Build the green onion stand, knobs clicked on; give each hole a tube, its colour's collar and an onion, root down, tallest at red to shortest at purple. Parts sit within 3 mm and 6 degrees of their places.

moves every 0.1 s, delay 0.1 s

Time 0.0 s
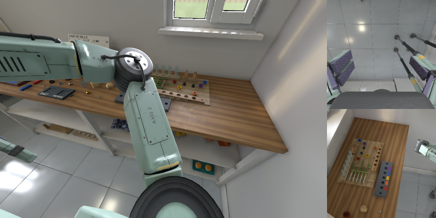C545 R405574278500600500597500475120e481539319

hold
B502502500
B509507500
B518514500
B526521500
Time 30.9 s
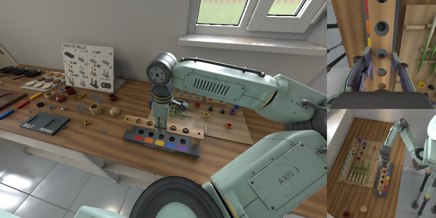C545 R502599318500600500524500597043e583549280

R500513500
R500509500
hold
hold
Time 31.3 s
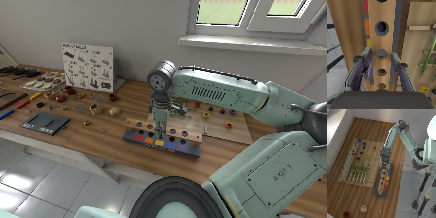C545 R501603318500600500524500597043e583551281

R500500500500500500512
hold
hold
hold
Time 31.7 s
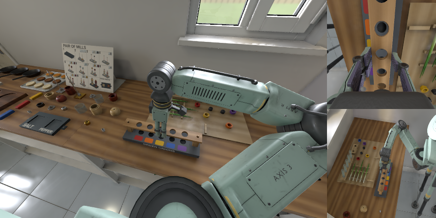C545 R501603318500600500524500597051e583551281

hold
hold
R500498500
R500488500
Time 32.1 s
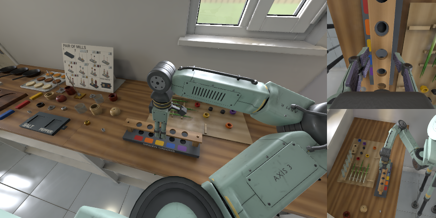C545 R501603318500600500524500597055e583551281

R503478502
R518481512
R534491523500500500484e509508486
R543500530e512513484
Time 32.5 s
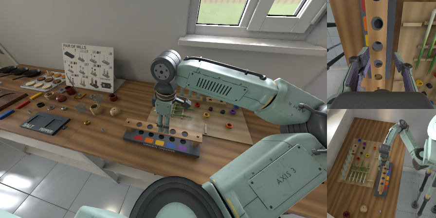C545 R509596323500600500524500597055e585552278

R544504531e510514487
R544506530e508512489
R545507530e504498486
R545507531e503495488
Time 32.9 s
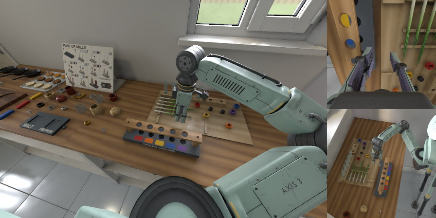C545 R527598336499600499524501597039e589555272

R545507531e502502495
R545508531e502508500
R545509531e501509504
R544509530e500508507
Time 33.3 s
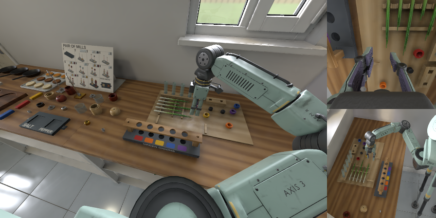C545 R546601349499600499524501597039e589557272

R543509530e499508509
R543510530e498508511
R543511531e497508513
R540515528e496507515
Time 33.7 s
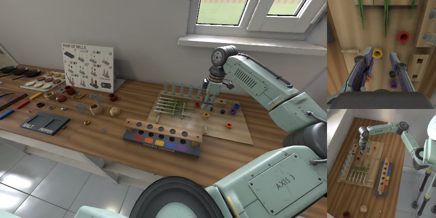C545 R564605361499600499524501597040e589561276

R534516524
R521512515
R508505506
hold
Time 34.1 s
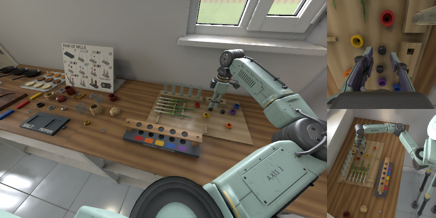C545 R574610368499600499524501597039e588564280

hold
R500513500
R501525500
R501527500
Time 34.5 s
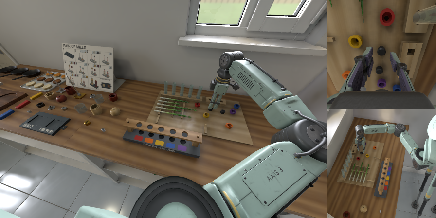C545 R574615368500600500524500597039e588567280

R500519500
R499510500
R500504500
hold
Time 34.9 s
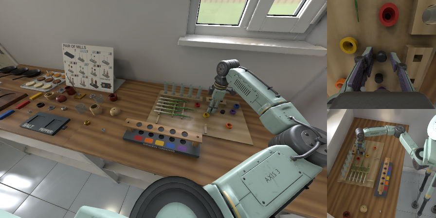C545 R574620368500600500524500597040e589570279

R500500500500500500460
hold
hold
hold
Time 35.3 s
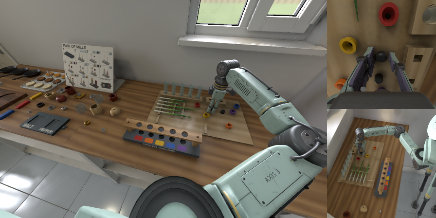C545 R574620368500600500524500597026e589570280

hold
hold
hold
hold
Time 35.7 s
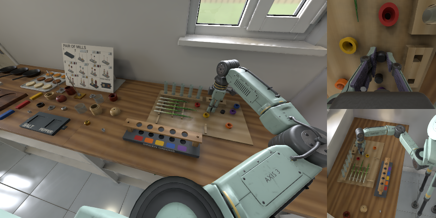C545 R574620368500600500524500597022e589570280

hold
hold
R500484500e498488500
R497470499e497482500
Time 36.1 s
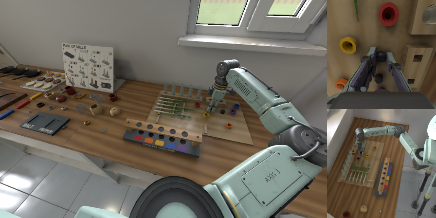C545 R574618368500600500524500597022e589568279

R481469493e497482500
R464477488e499487496
R455484484e499490498
R452486483e498491500
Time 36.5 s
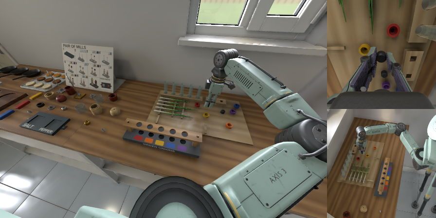C545 R562607363501600500524499597022e588562278

R450488483e497491502
R451489483e495490505
R450488483e494490507
R451489483e493490509
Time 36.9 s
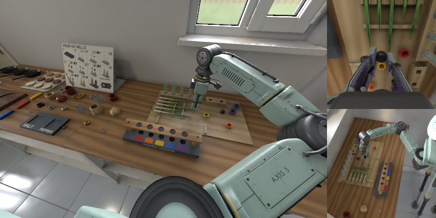C545 R541602356501600500524500597022e586557280

R450489483e491489511
R451490483e489489514
R451490483e488488515
R450489483e485486517
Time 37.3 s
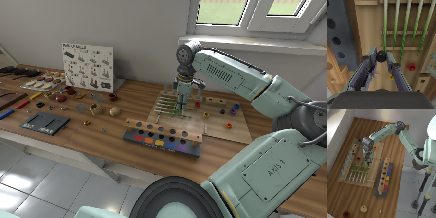C545 R520597349501600500524500597022e582552285

R451490483e483486518
R450490483e481485519
R451490483e479485520
R450490482e477485520
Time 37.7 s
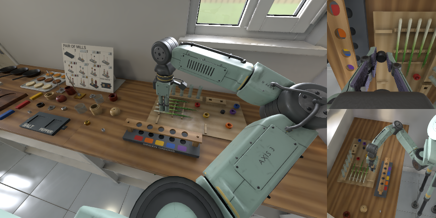C545 R499593341501600500524500597022e574545293

R450491482e475494526
R451491483e473501530
R453492484
R453494484e468498527
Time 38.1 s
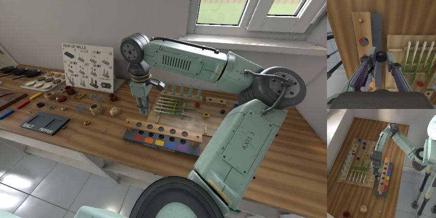C545 R478589334501600500524500597022e562543304

R454497484e466504529
R458501486
R476502492
R492500497
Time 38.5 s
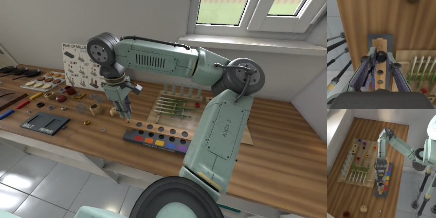C545 R462589328501600500524500597022e549543314

hold
hold
R500509500
R500517500
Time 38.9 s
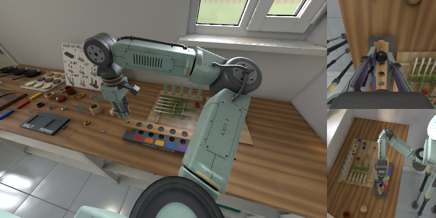C545 R461590328500600500524500597022e549543314

R501520500
R501518500
R500512500
R500506500
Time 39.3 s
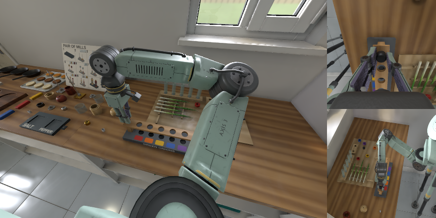C545 R461597328500600500524500597022e550547315

R500504500
R500505500
Re500498499
hold
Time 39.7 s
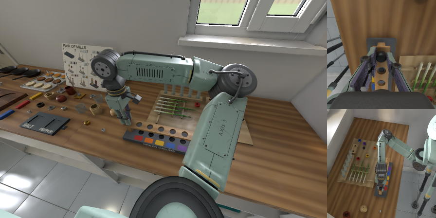C545 R461599328500600500524500597022e550547315

hold
hold
R500505500
R500511500
R500514500
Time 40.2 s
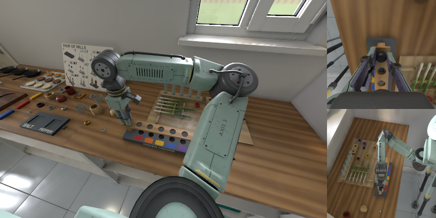C545 R461600328500600500524500597022e550548316

R500517500
R500518500
hold
hold
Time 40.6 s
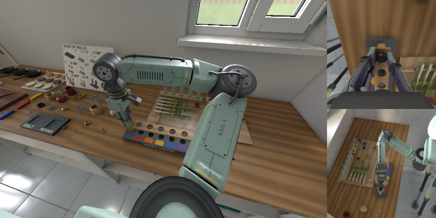C545 R461601328500600500525500597022e550548316

R501505500
R501497500
R500496500
R500496500
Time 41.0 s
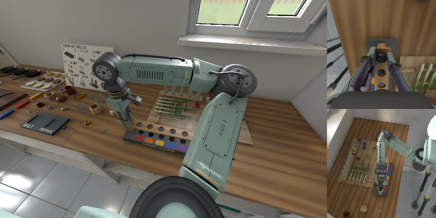C545 R461600328500600500524500597022e551548315

hold
R500499500
hold
hold
hold
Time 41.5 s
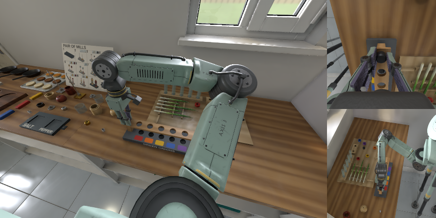C545 R461599328500600500524500597022e551548316

R500499500
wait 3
R500502499
R500504499e499498499
R500504500
R500501500500500499511
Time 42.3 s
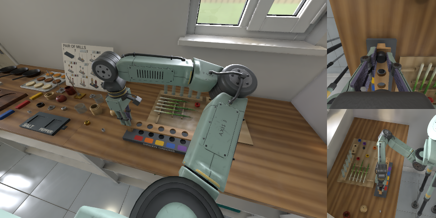C545 R461600328500600500524500597022e550547315

hold
hold
hold
hold
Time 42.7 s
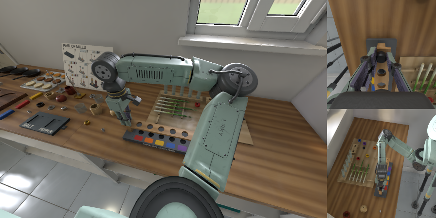C545 R461600328500600501524499597022e550547315

hold
hold
hold
R500498500499500500507
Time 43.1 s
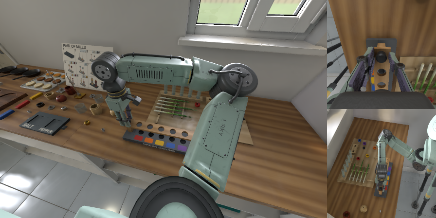C545 R461600328501600500524499597033e550547315

R500487500
R503476501
R521480505
R540491510e533504480
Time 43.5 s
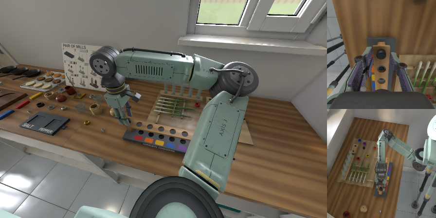C545 R463593328500600500524500597040e553546313

R551499514e540510475
R552502514e538514475
R552505514e537517474
R552505513e533516473
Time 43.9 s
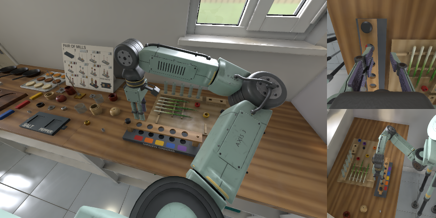C545 R484593334500600500524500597040e569552303

R551505513e529513472
R550505514e525499467
R552506514e523498466
R551506513e520505471
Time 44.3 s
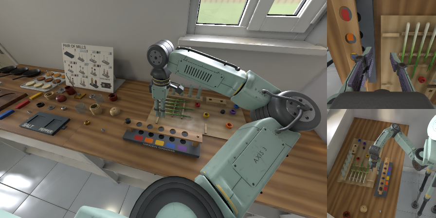C545 R506595340500600499524501597040e580554289

R552506514e518502470
R552506514501500500500e514496470
R552506513e512500474
R551506513e510507481
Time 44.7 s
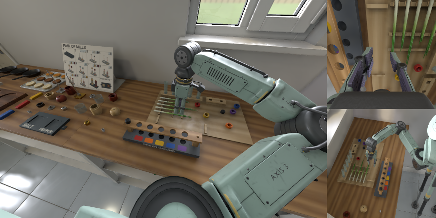C545 R528598345500600500524500597040e587555277

R550506514e508509486
R550506514e507510489
R551506513e506510491
R551507513e504507494
